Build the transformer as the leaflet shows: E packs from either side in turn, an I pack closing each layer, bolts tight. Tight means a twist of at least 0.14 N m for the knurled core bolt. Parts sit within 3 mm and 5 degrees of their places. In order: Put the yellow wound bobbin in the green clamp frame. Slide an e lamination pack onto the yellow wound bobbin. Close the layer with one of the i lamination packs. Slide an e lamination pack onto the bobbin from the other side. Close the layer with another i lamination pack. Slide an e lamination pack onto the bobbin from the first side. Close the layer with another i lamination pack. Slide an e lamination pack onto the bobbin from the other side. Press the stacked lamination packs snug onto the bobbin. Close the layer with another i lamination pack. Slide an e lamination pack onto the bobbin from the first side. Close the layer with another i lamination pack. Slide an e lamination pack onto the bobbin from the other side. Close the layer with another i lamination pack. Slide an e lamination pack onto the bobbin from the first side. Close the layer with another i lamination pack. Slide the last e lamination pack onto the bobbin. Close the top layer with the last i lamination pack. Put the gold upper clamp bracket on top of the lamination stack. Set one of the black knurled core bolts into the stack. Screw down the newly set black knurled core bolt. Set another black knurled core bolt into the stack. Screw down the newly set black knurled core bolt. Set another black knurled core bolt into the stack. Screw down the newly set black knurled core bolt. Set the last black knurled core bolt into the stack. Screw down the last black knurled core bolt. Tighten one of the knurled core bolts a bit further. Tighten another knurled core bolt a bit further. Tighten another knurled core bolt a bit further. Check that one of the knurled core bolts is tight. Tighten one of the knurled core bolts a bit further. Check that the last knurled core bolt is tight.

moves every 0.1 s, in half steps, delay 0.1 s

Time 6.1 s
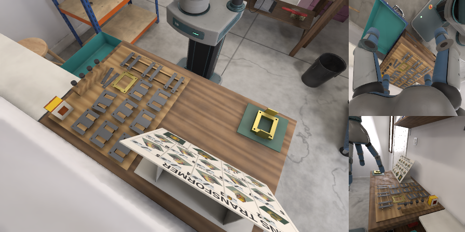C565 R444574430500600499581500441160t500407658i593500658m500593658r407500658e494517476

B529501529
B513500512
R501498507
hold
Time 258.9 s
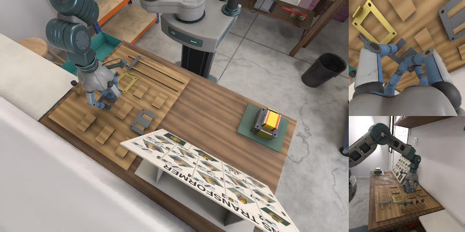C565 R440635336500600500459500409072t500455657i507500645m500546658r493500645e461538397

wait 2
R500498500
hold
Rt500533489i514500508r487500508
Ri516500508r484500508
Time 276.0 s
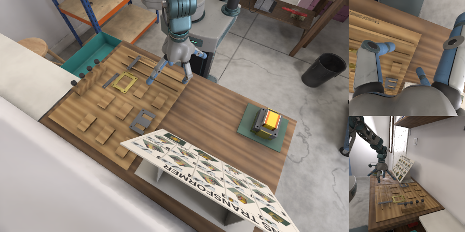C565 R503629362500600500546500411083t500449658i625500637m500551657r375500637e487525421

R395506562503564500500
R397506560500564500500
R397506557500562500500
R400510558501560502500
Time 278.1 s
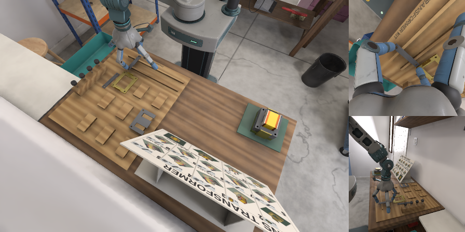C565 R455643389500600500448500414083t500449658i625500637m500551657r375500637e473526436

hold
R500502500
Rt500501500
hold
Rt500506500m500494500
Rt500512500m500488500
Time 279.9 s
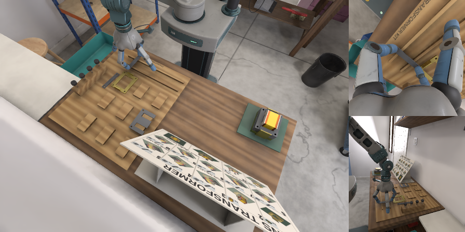C565 R456643389500600500448500414072t500455658i610500649m500546658r390500649e473526436

R551452477i495500503r507500504
R577456461i499500500
R594466447i502500499r505500503
R602476438i499500500r504500502
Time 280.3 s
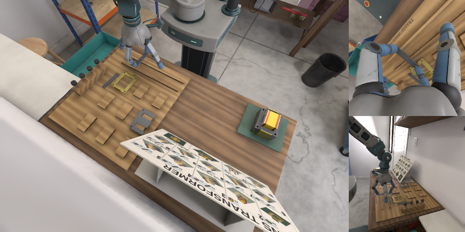C565 R469633383500600500448500415072t500455658i605500652m500546658r398500654e478523439

R605484436500498500500
R606488437i499500501e528512455
R607488439500498497500i496500502r502500500e528514449
R607488439500498497500e525510439
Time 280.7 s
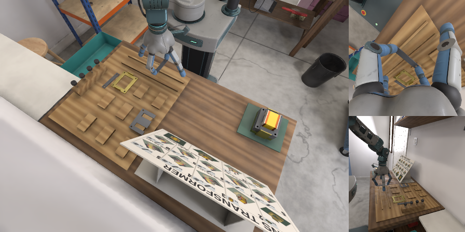C565 R491629369499600500449500414072t500455657i605500653m500546658r401500655e483523430

R608490436i500500499r501500500
R609492435500498500500i499500500
R610490436i497500501
R608490436499498498500i495500503
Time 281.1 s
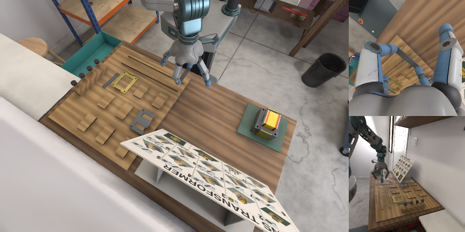C565 R515627355499600501450501414072t500455657i602500654m500546658r402500655e490527415

R605492436
R606494437497498500500
R608494436e560540431
R608494436499498498500e560544431
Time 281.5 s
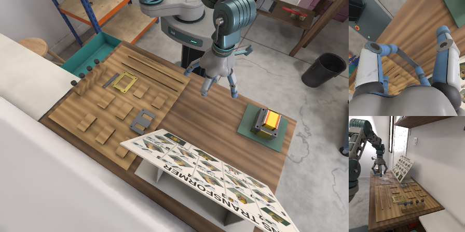C565 R539625341499600501451500413072t500455657i598500656m500546658r402500655e501532399

R605494438499498498500i501500499
R606494437
R607498439499498498500
R601504441i499500500
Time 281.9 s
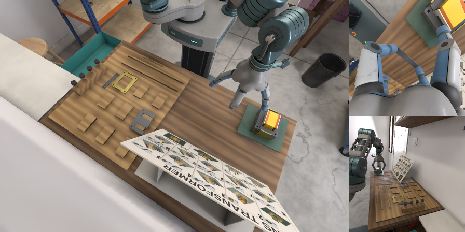C565 R562624328500600501451501413072t500455657i598500656m500546658r402500655e515541383

R589516448
R573526459497498500500e560544457
R547532472
R527534483
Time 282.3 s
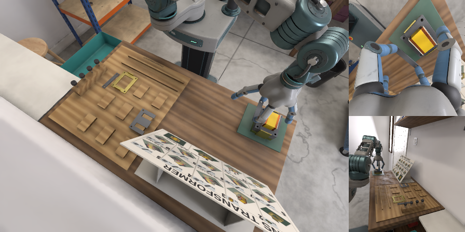C565 R580628318499600501452501412072t500455657i597500656m500546658r402500655e530551370

R512528490
R506520495
R502510499
hold
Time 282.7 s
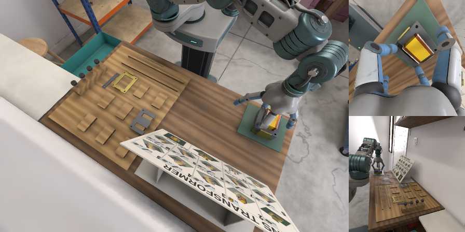C565 R583634316500600500452500412072t500455657i597500656m500546658r402500655e534555367

hold
hold
R500504500t500514496m500479494
R502508499t500512497m500481495
R503508497t500511497m500483495
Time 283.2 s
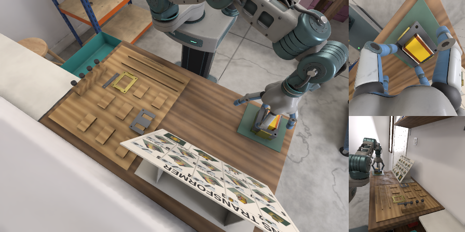C565 R583634316500600500452500412072t500455657i597500656m500546658r402500655e534555367

R506506498m500484496
R506504498t500510498m500485496
R506502498t500509498
R502500499m500485496
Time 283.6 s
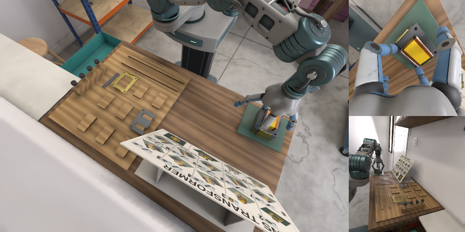C565 R584636315500600500452500412072t500456657i597500656m500547658r402500655e535556367

Rm500486497
hold
Rt500508498
hold
Rt500504499i507500497m500491498r493500497
Rt500497500i518500490m500500499r486500492
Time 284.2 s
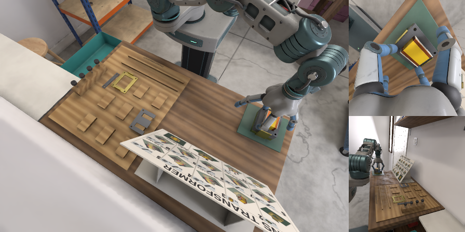C565 R584636315500600500452500412072t500456657i597500656m500547658r402500655e536556366

Rt500492500i524500484m500506499r481500488
Rt500492500i519500486m500507500
Ri512500490r489500492
Rr493500494
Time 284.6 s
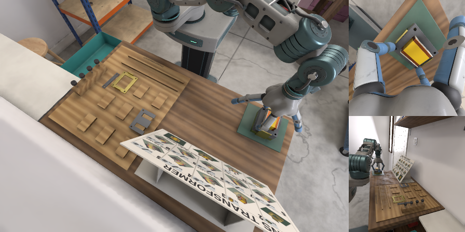C565 R584636315500600500452500412084t500448657i620500641m500551657r384500645e536556366

Rr494500496
Rr496500497
Rr497500498
R500496500
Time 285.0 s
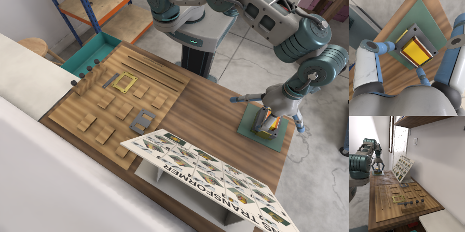C565 R584636315500600500452500412086t500447657i623500638m500553658r377500639e536556366

R500486500r499500499
R497474503
R486462509
R474456513
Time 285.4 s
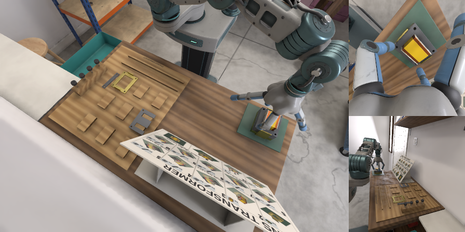C565 R584632315500600500453500412086t500447657i623500638m500553658r376500638e535555367

R473460514
R479470512500500500500
R489486506
R496494501
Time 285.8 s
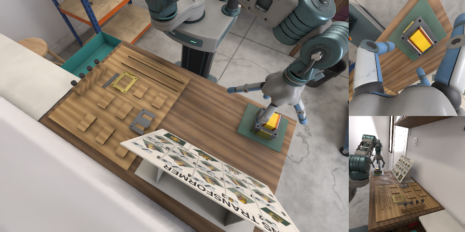C565 R579624318500600499452500412087t500447657i624500638m500553658r376500638e530549371

hold
hold
hold
Rt500494502i496500504m500506502r504500504
Rt500481503i487500510m500519503r514500510
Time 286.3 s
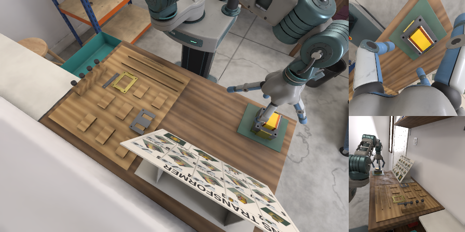C565 R578624318500600500452500412087t500447657i624500638m500553658r376500638e530549371

Rt500468502i477500516m500531502r524500516
Rt500469499i474500516m500532499r526500516
Rt500478497m500524497
Rr510500505
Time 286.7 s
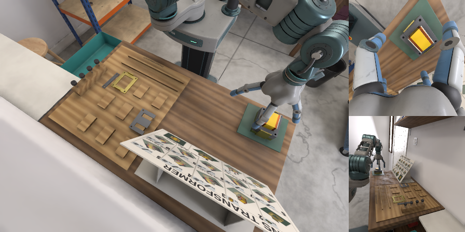C565 R578624318500600500452500412145t500416660i604500652m500580661r396500653e530549371

Rm500506498
hold
Rt500506500i493500500m500495500r507500500
R491496502t500512500i487500500m500488500r512500500
